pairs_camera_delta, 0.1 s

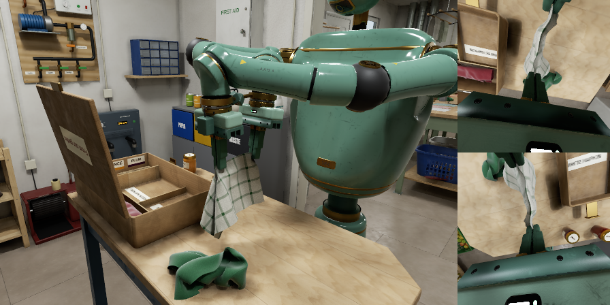R 66 3 746, -12 97 19, -68 -22 70, 2. L -20 24 669, 4 94 34, 68 23 -70, 2. Base. Camera 438, 1 -95 -30

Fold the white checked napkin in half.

R: position x=+0 y=+0 z=+0 rotation rx=+0.0 ry=+0.0 rz=-0.1 grip=-1 | L: position x=+0 y=+0 z=+0 grip=-2 | base forward=+0 left=+0 turn_left=+0.0
